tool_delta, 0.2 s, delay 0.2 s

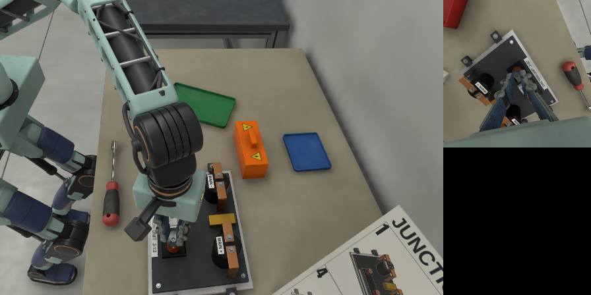R -36 591 273, 0 100 1, -98 0 20, 16. Camera 674, 7 77 63, 100 -9 0

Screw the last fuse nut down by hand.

R500500500499500402500
